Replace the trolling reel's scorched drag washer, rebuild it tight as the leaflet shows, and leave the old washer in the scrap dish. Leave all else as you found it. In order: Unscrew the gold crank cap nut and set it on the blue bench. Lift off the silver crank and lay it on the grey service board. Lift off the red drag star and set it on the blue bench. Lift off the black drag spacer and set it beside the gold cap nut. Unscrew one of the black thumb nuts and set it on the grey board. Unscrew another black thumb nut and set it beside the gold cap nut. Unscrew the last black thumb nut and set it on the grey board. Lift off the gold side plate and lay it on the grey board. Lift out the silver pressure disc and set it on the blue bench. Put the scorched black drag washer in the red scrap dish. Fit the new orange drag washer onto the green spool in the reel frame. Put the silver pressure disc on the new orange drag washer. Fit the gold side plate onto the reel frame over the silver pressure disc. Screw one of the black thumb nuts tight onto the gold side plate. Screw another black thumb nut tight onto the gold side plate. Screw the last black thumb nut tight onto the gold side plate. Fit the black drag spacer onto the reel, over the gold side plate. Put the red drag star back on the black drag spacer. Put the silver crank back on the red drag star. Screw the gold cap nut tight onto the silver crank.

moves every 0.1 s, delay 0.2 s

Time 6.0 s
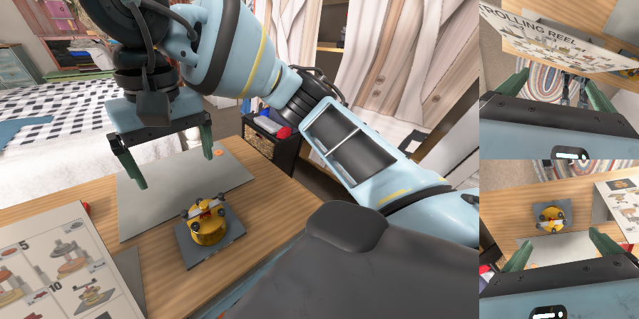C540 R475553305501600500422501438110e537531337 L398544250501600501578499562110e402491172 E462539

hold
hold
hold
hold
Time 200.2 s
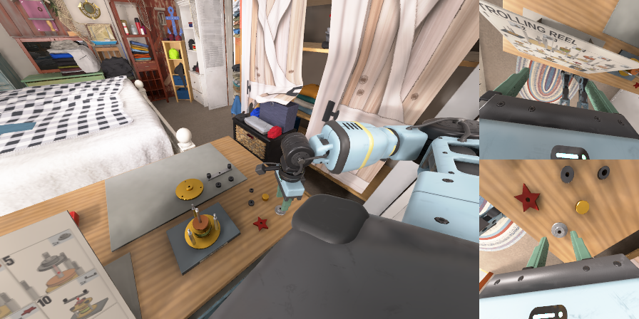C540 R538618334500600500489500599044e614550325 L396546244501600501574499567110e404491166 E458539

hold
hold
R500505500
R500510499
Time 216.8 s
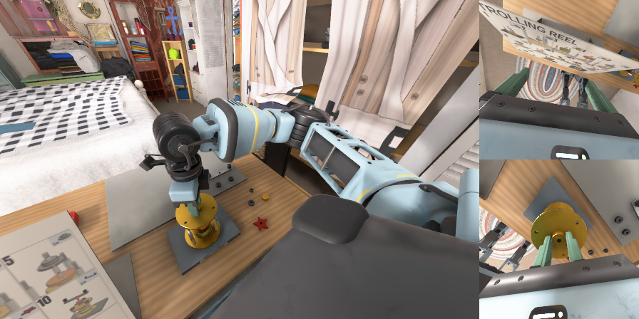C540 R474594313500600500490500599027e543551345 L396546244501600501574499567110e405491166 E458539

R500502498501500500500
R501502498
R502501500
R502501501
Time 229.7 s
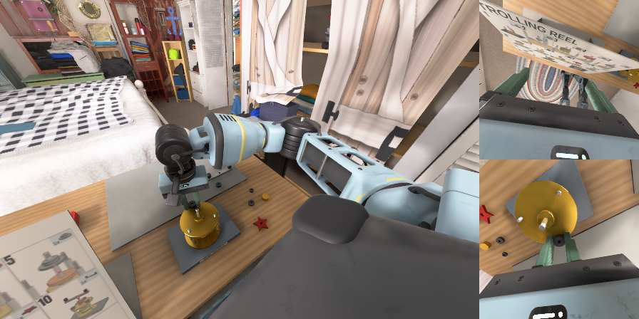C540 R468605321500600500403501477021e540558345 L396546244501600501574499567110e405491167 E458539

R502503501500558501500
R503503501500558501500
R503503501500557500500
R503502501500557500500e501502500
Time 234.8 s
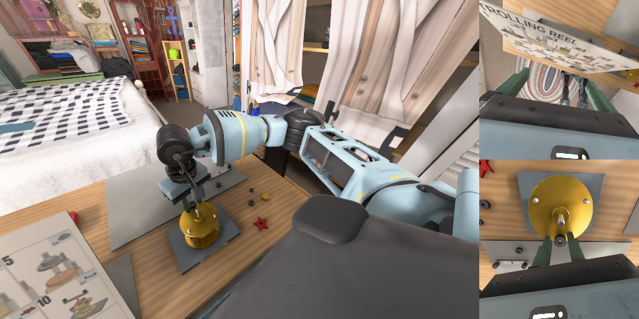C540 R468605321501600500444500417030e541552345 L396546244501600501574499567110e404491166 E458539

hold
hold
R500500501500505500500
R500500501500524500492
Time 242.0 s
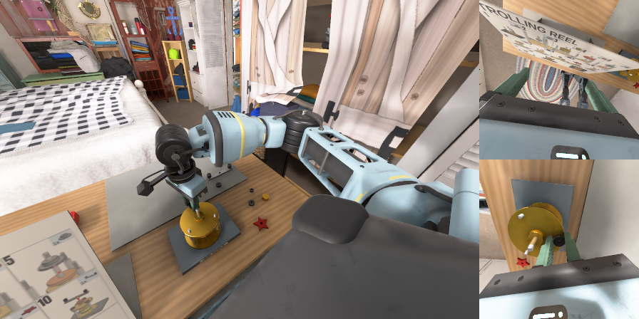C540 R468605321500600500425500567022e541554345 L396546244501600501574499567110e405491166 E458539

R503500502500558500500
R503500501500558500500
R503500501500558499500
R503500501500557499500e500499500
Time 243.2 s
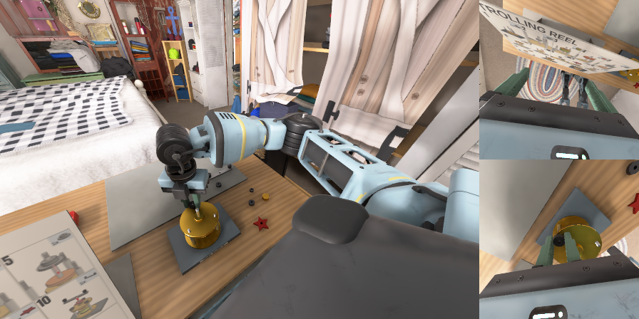C540 R468605322500600500599500484022e541556345 L396546244501600501574499567110e405491166 E458539

R501500500500516500500
hold
hold
R501500500500477500514
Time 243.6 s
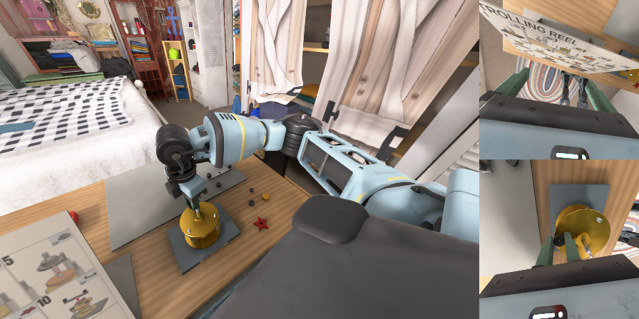C540 R468605322501600500576500435022e541557345 L396546244501600501574499567110e405491166 E458539

R501500500500453500508
R501500500500444500500e502495501
R500500500500443500500
R500500500501442500500
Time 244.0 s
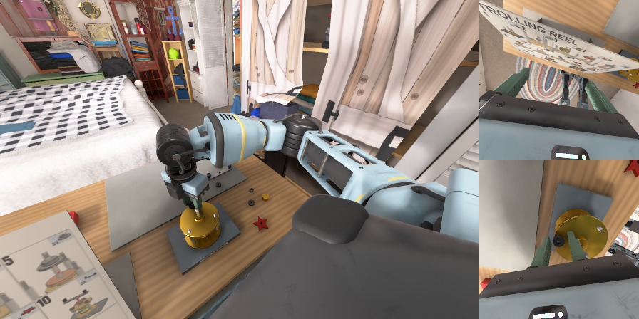C540 R468605322501600500589500454033e541557345 L396546244501600501574499567110e405491166 E458539

R500500500501443499500
R500500500500443499500
R500500500500443500500
R500500500500443500500e500497500
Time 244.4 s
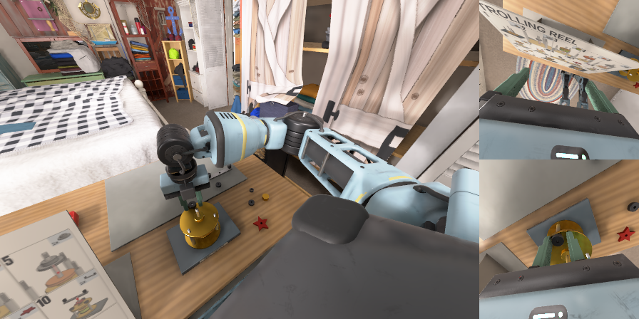C540 R468605322500600501588499547030e541555345 L396546244501600501574499567110e405491166 E458539

R500500500500443500500
R499500500500443500500
R500500500500443500500
R500500500500443500500e499496500
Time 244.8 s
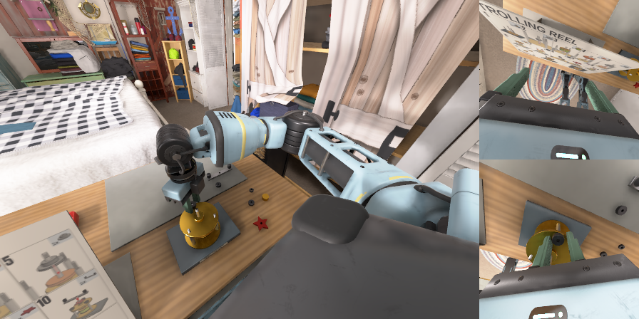C540 R468605322500600500522500598030e541555345 L396546244501600501574499567110e405491166 E458539

R500500500501443499500
R500500500501443499500
R500500500500443500500
R500500500500443500500
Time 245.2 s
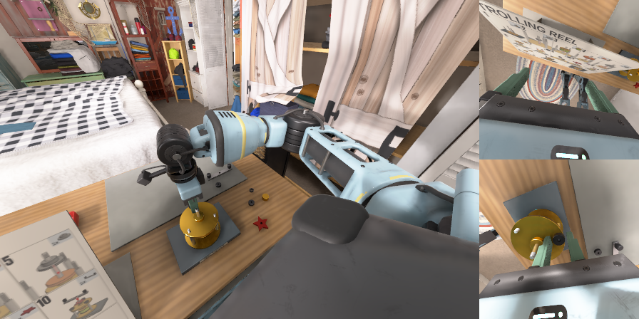C540 R468605322500600501439500580030e541553345 L396546244501600501574499567110e405491166 E458539

R500500500500443499500
R500500500500443499500e499496500
R500500500500443499500
R500500500500444500500
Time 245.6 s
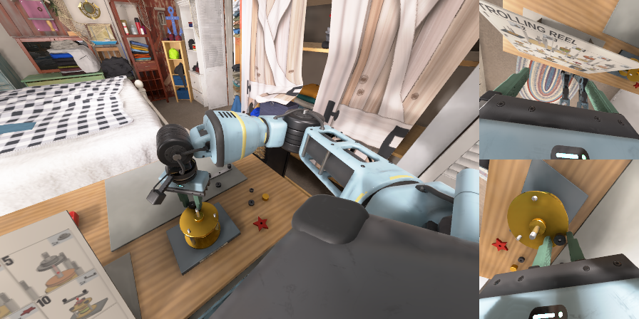C540 R468605322500600501401500516030e541553345 L396546244501600501574499567110e405491166 E458539

R500500500500448500500
R500500500500467500500
R500500500500488500478
hold
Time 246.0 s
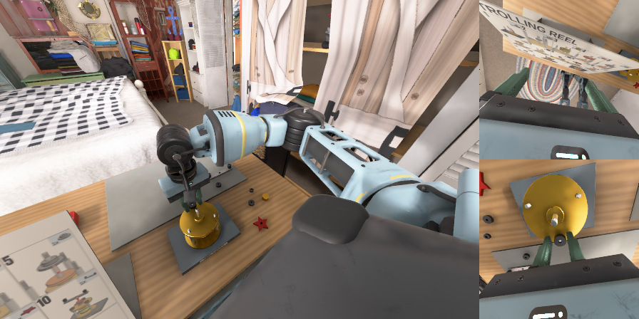C540 R468605322500600500423500437030e541553345 L396546244501600501574499567110e405491166 E458539

hold
hold
R501499501501504500500
R501500501500524500500
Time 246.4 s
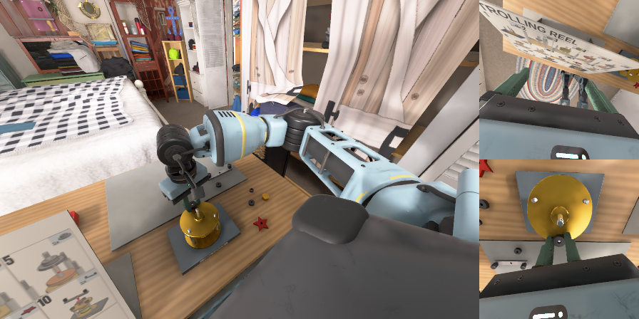C540 R468605321500600500437500422022e541553345 L396546244501600501574499567110e405491166 E458539

R501500501500546500500e500498500
R501500502500556500500
R501500502500558500500
R501500502500558500500
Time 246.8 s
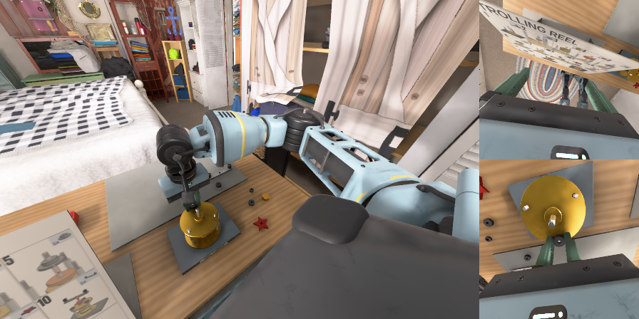C540 R468605321500600500414500449021e541553345 L396546244501600501574499567110e405491166 E458539

R502500502500559500500
R502500502500559500500e503499501
R502500502500558500500
R502500502500558501500
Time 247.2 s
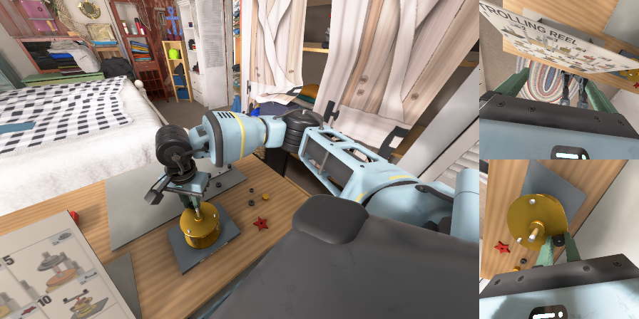C540 R468605321500600500402500521021e541554345 L396546244501600501574499567110e405491166 E458539

R502500502500559501500
R503500501500558500500
R503500501500558500500e501499500
R503500501500558500500
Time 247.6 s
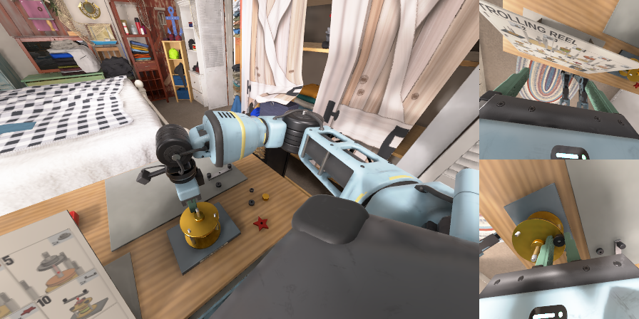C540 R468605321500600500462500593021e541554345 L396546244501600501574499567110e405491166 E458539

R503500501500558500500
R503500501499558500500
R503500500499558500500
R503500500499558500500e501500500
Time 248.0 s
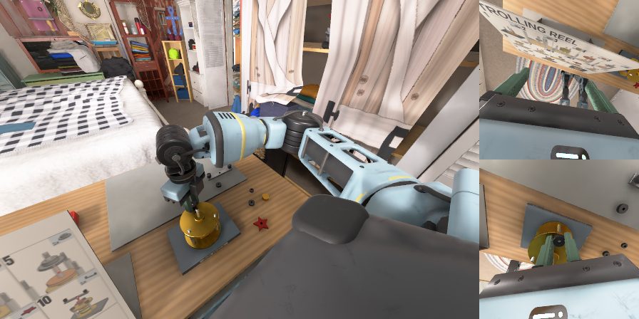C540 R468605322500600501536500593021e541555345 L396546244501600501574499567110e405491166 E458539

R502500500499558500500
R502500500499558500500
R502500500500558500500
R502500500500558501500
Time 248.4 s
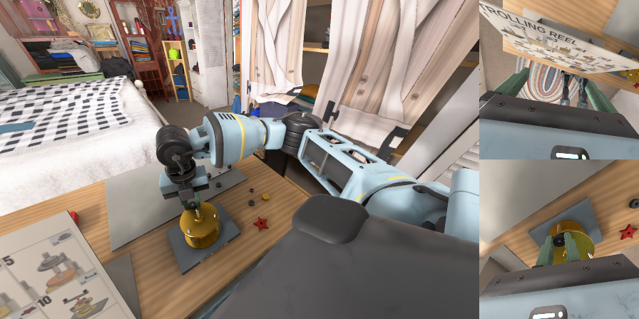C540 R468605322500600501597500523021e541556345 L396546244501600501574499567110e405491166 E458539

R502500500500555501500e503500501
R501500500500535500500
R501500500500514500500
hold
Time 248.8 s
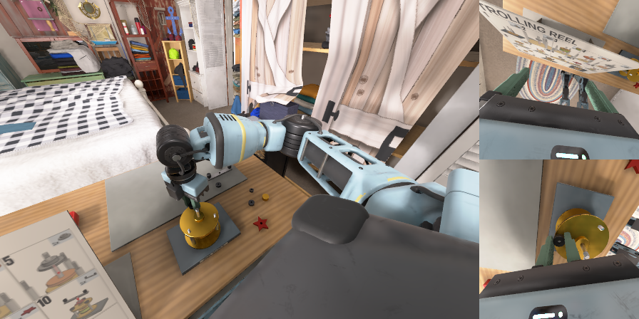C540 R468605322500600501583500444022e541556345 L396546244501600501574499567110e405491166 E458539

hold
R501500500500502500515
R501500500500501500510
hold
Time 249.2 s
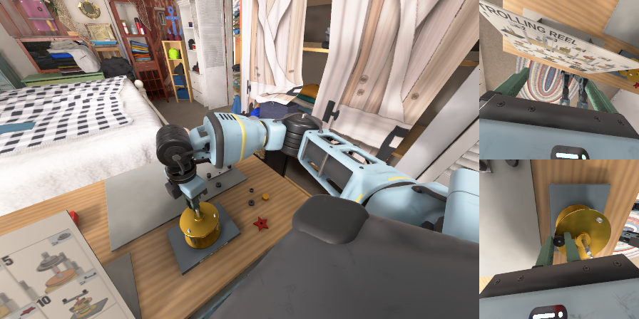C540 R468605322500600501576500435021e541556345 L396546244501600501574499567110e405491166 E458539

hold
R500498500
R500492500
R500484500
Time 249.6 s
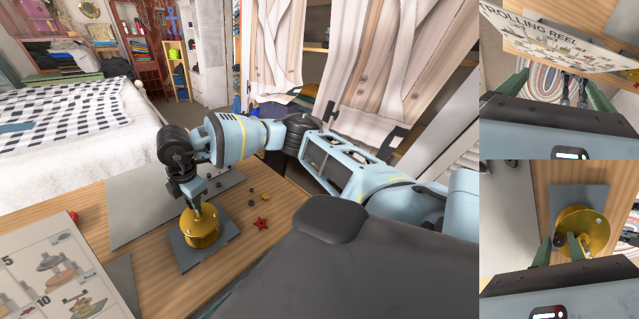C540 R468605322500600501576500435031e541556345 L396546244501600501574499567110e405491166 E458539

R500476499
R501471500499497500500
R508475504500483500500
R519484508500466499504
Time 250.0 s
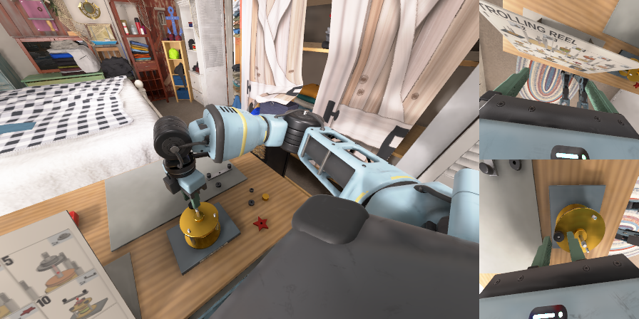C540 R468599322500600501576500435031e541553345 L396546244501600501574499567110e405491166 E458539

R530492511500456499500
R537497515500452500500
R540500516500450500500
R540501516500450499500
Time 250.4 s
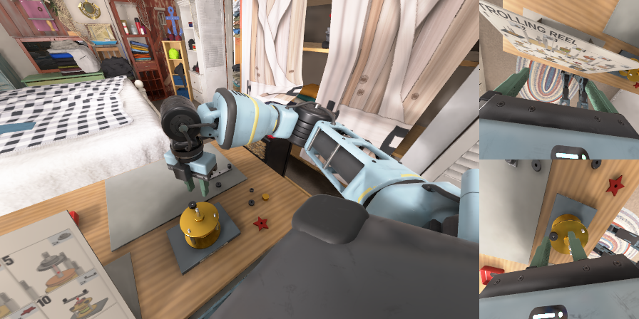C540 R476591325500600500596500473035e548550346 L396546244501600501574499567110e405491166 E458539

R539502515500450499500e542499497
R537504515500450500500e543498495
R534507514501450500500
R531512512501450499500
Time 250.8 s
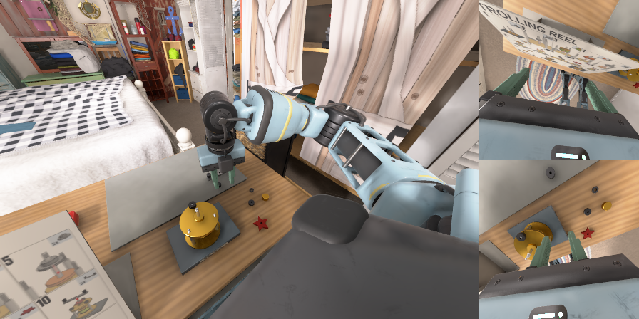C540 R493591332500600500589500546035e567551346 L396546244501600501574499567110e405491166 E458539

R526518511500450499500
R521526509500450499500
R515534506500450499500
R510538504500451500500e513507494
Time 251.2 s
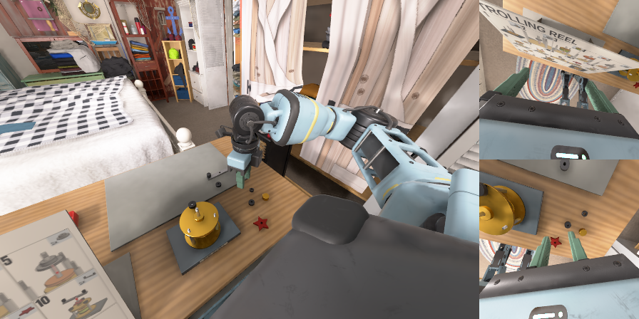C540 R507596337500600500533500594035e583552343 L397545243501600501574499567110e405491166 E458539

R507537503500455500500
R506532503501462500500
R505525502500471500500
R503516501500481500500
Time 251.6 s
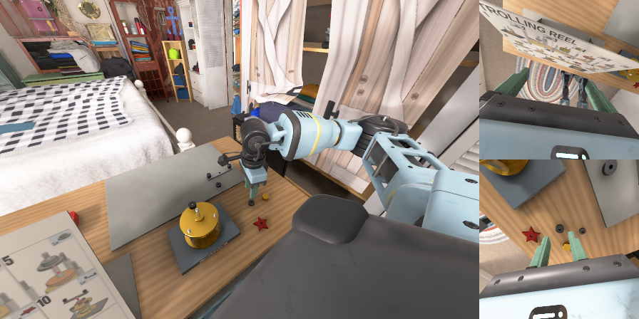C540 R512612340500600500462500593035e589556340 L396546244501600501574499567110e405491166 E458539

R502507501500491500500
R501502500
R500500500
hold
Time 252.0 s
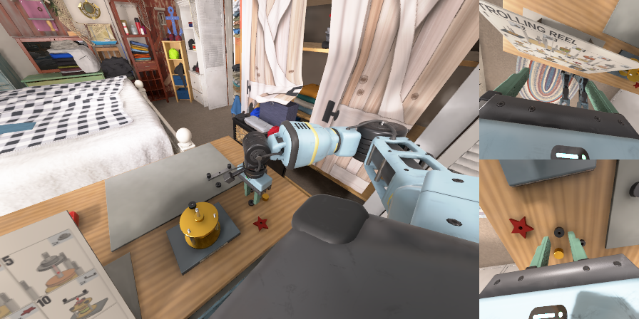C540 R513619340500600500435500576035e590559340 L396546244501600501574499567110e404491166 E458539

hold
R499505500
R499510499
R499514499
R499514500
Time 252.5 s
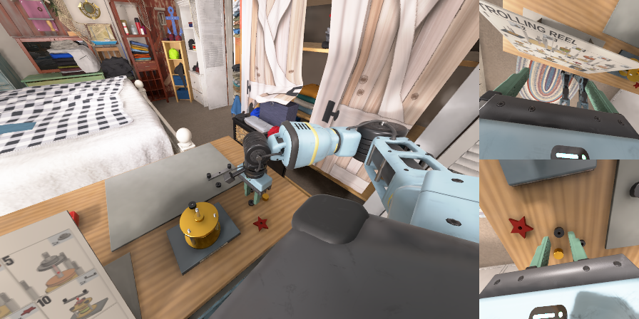C540 R513620340500600500436500577035e590559340 L396546244501600501574499567110e405491166 E458539

R500512500
R500509500501499500500
R500505500
R500502500
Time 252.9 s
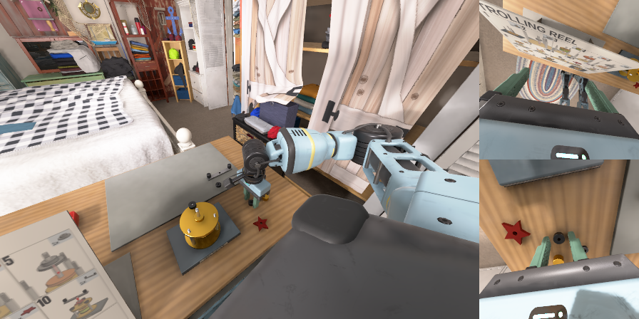C540 R513625340500600500436500577035e589561340 L396546244501600501574499567110e405491166 E458539

hold
R500500500500500500477
hold
hold
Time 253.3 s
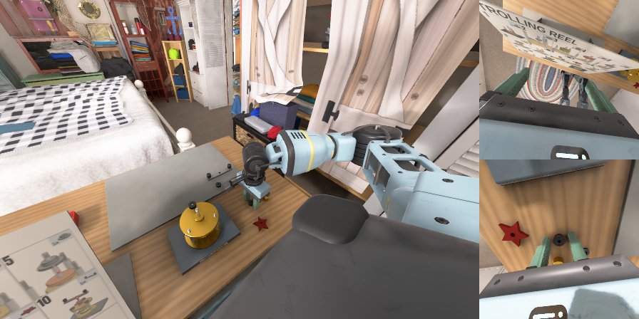C540 R513627340500600501435500576035e589561340 L396546244501600501574499567110e405491166 E458539

hold
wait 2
R499492499500499500500
R499483499500496500500
R497472497500486500500
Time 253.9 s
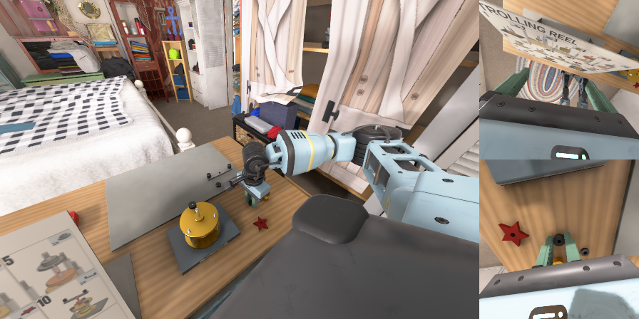C540 R513627340501600501435500576022e589561340 L396546244501600501574499567110e405491166 E458539

R495462495500476500500
R493455494500469499500e493484505
R491451492500465499500e489482506
R486452488499461499500
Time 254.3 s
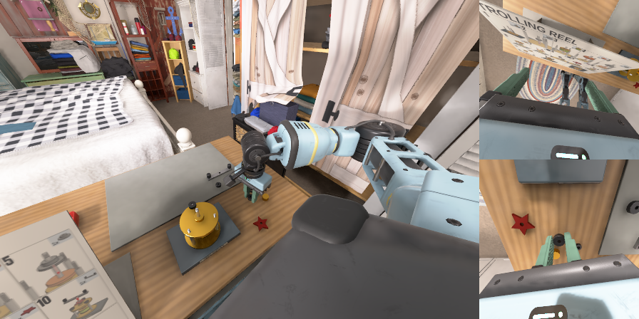C540 R512616339500600501421499561022e589558340 L396546244501600501574499567110e404491166 E458539

R481458483499459499500
R472471476500458499500
R464483470500458500500
R460493467500461500500e449496508
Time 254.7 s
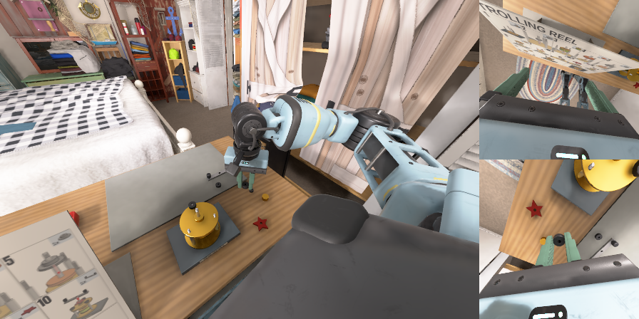C540 R506596334500600500400500508022e581552343 L396546244501600501574499567110e404491166 E458539

R460498466500463500500
R460500466500464500500
R460500466500464500500
R461502467500465500500
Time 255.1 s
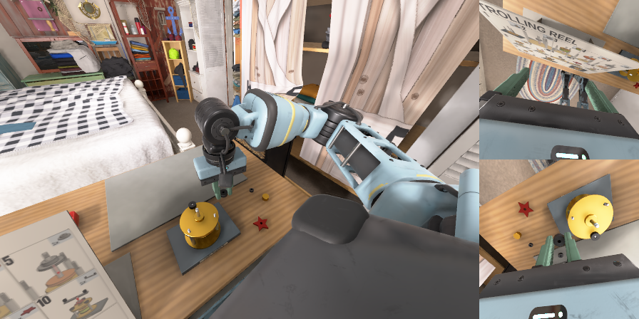C540 R489591319501600501414501450022e560550347 L396546244501600501574499567110e405491166 E458539

R464504470500467500500
R476512480500474500500
R489520490500483501500
R497522497500492501500
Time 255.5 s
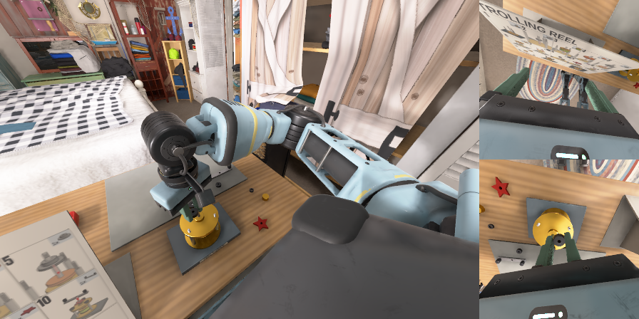C540 R473592305501600501451501413022e537551344 L396546244501600501574499567110e405491166 E458539

R500517500e501506500
R500509500e501501500
hold
hold
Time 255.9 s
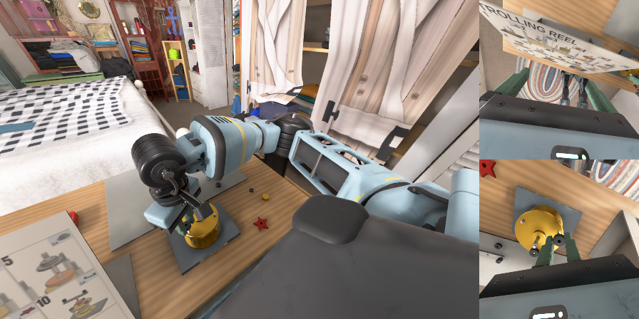C540 R470600302500600501466501406022e534555343 L396546243501600501574499567110e404491166 E458539

hold
R500500501
R500502501
R501504501499499500500
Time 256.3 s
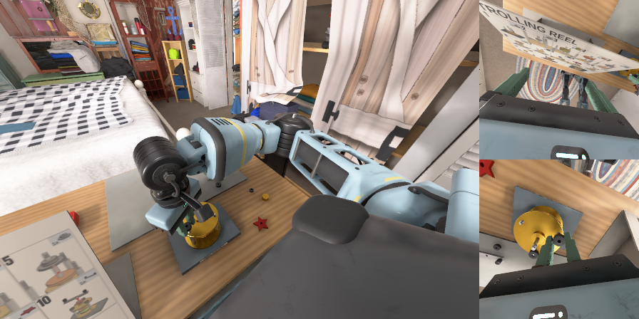C540 R470600302500600501466501406022e534555343 L396546244501600501574499567110e405491166 E458539

R501504501499493500500
R501503500500486500500
R500503500500482500500
R500503500500481500500
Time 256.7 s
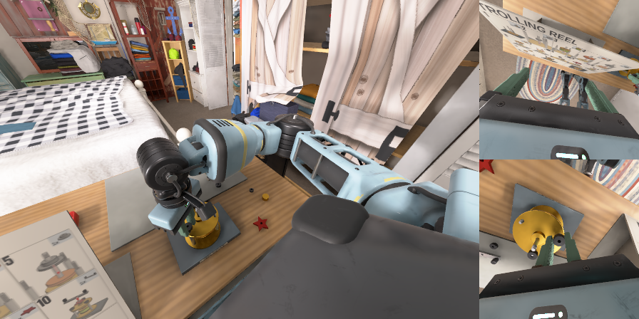C540 R470602303500600500470500405022e535556343 L396546244501600501574499567110e405491166 E458539

R501503501500482500500
R501502501501482500500
R501503501501482499500
R501504501501483499500
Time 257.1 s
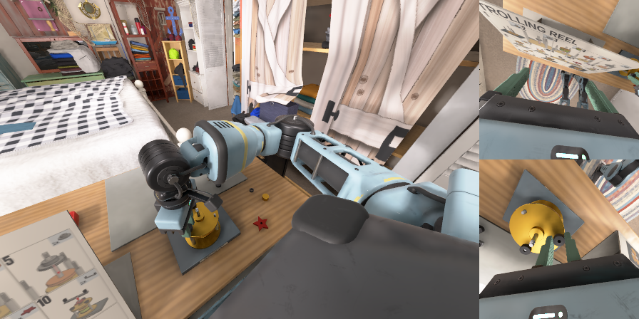C540 R470603303499600499500499400022e535557343 L396546244501600501574499567110e405491166 E458539

R500504501500489500500
R500504501
R501503501
R501504501
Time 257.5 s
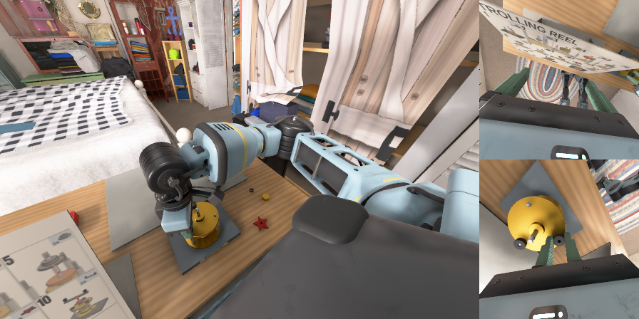C540 R470604303500600499521499402022e535557343 L396546244501600501574499567110e405491166 E458539

R501505501
R500500501500500500500
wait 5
R500501501
R500502501501504500500
R500502501500524500500
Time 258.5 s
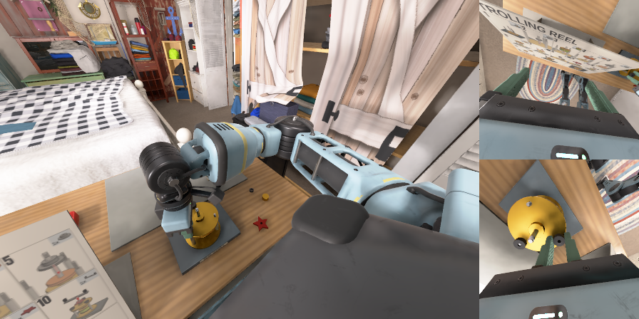C540 R470604303500600499521499402022e535557343 L396546244501600501574499567110e405491166 E458539

R500502501500545500500
R500502501500555500500
R500502501500557500500
R500502501500558500500
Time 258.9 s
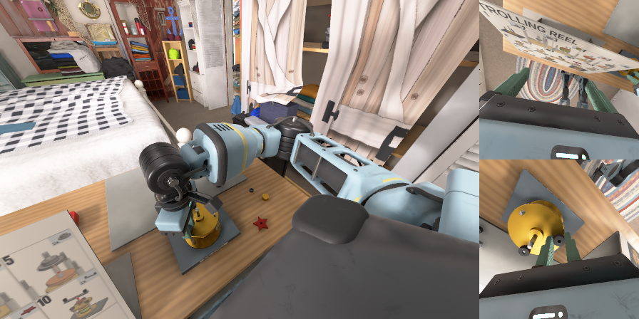C540 R470604303500600500487500401022e535558343 L396546244501600501574499567110e405491167 E458539

R500502501499558500500
R500502501499557500500e501501500
R500502501499558500500
R500502501500558501500
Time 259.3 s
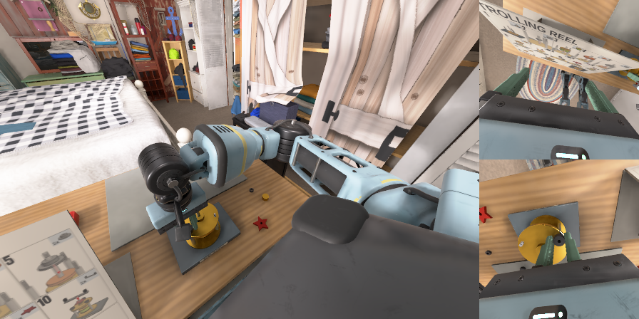C540 R470604303500600500417500444022e535560343 L396546244501600501574499567110e405491167 E458539

R501502501500558501500
R501502501499557501500
R501502501499557501500
R501502501500557500500
